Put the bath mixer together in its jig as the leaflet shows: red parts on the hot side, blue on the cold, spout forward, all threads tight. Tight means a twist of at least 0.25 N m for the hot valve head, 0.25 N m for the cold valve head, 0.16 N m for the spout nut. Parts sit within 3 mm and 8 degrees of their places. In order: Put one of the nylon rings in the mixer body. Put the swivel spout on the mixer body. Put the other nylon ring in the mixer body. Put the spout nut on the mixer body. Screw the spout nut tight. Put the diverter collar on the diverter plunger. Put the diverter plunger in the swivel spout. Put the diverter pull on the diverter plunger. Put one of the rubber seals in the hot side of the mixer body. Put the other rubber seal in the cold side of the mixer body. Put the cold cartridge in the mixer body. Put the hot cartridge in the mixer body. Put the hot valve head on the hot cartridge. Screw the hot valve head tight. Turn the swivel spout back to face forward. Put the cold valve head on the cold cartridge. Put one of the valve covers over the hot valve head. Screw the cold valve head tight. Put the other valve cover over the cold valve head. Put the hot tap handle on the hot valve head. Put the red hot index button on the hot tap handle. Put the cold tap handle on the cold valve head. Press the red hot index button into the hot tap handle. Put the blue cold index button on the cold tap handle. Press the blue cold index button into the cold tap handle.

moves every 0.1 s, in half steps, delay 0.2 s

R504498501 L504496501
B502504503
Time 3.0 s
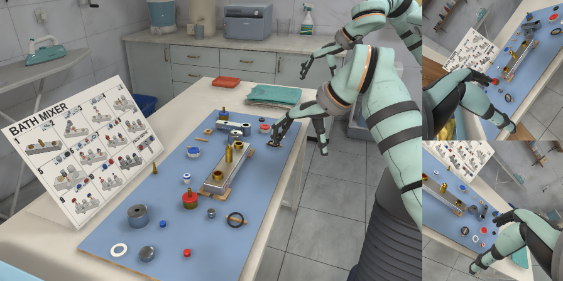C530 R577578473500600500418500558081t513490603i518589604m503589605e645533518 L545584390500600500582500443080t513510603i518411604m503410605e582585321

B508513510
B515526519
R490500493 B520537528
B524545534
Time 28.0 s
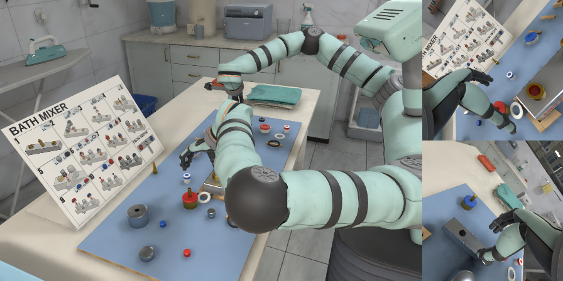C530 R519622515500600501539499592045t513511605i518569605m504569605e580558509 L490622421500600500589500455080t513511603i520411604m505410605e515574335

L470530510
L473530507
L477530506
L488530505
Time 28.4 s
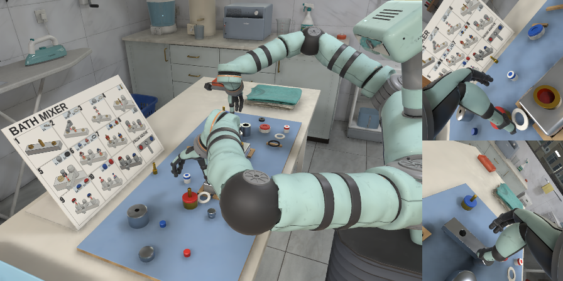C530 R518622515500600501539499592045t513511605i518569605m504569605e580558509 L484628423500600499589499455080t513511603i520411604m505410605e513577338

L495528503
L499528502
L502522501
L504514501
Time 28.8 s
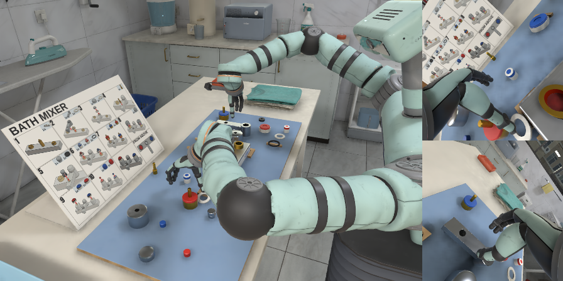C530 R519622515500600501539499592045t513511605i518569605m504569605e580558509 L480635424500600500589500455080t513511603i520411604m505410605e512582339

L504506501
L502504499
L502504499
hold
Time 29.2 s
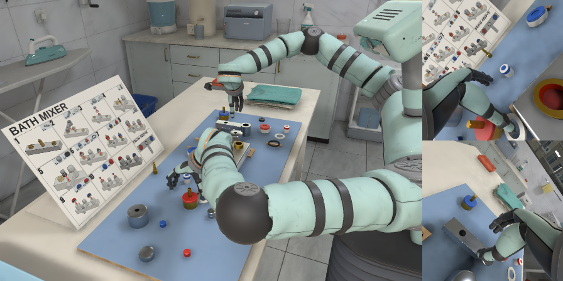C530 R519622515500600501539499592045t513511605i518569605m504569605e580558509 L480640424500600500589500455080t513511603i520411604m505410605e512584340

hold
hold
L509496497
L514496494
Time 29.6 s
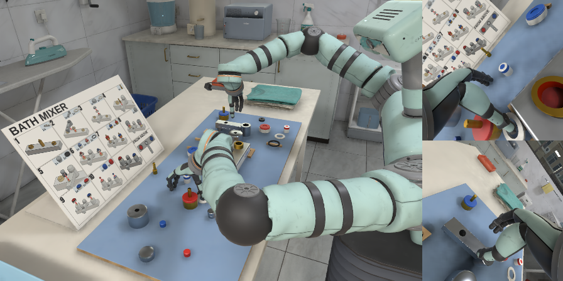C530 R519622515500600501539499592045t513511605i518569605m504569605e580558509 L480641424500600500589500455080t513511603i520411604m505410605e512585340

L517496492
L521496494
L519496493
L517496492
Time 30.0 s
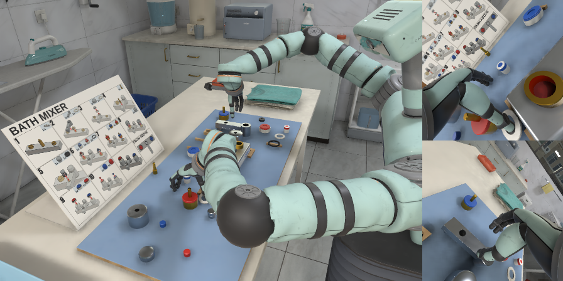C530 R519622515500600501539499592045t513511605i518569605m504569605e580558509 L483640423500600500589500455080t513511603i520411604m505410605e512584338

L517498492
L519498493
L519498493
L517498492
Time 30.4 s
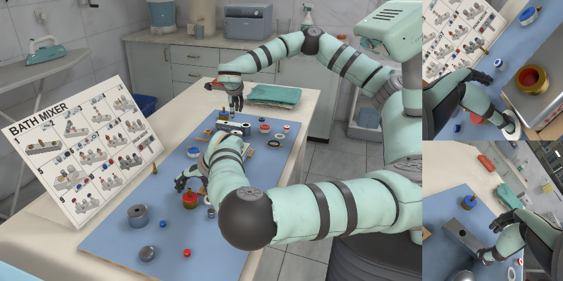C530 R519622515500600501539499592045t513511605i518569605m504569605e580558509 L487640422500600500589500455080t513511603i520411604m505410605e513584337

L509496497
L502492501
L499484502
L502480501
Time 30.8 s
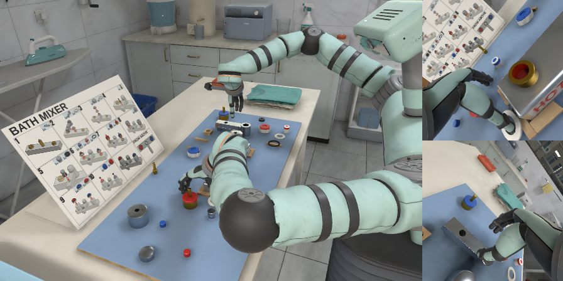C530 R519622515500600501539499592045t513511605i518569605m504569605e580558509 L489640421500600500589500455080t513511603i520411604m505410605e513584335

L502478499
L505478497t500496501i500504501m500503500
L512486493m500502500
L522494490500496500500t500489503i500507502m500505501
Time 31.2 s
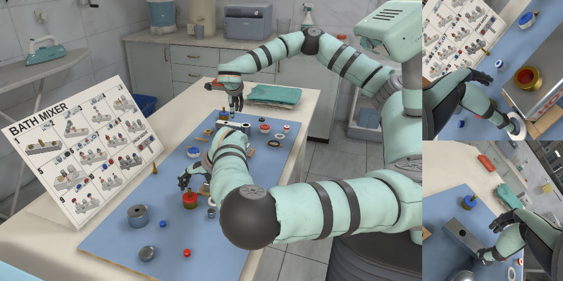C530 R519622515500600501539499592045t513511605i518569605m504569605e580558509 L489637421500600500589500455080t513511603i520411604m505410605e513582335

L527496487t500496500i500505500m500505500
L527496487500496500500t500496500i500505500m500507500
L527496487500494500500m500504500
L527496487498494499500t500496500i500504500m500506500
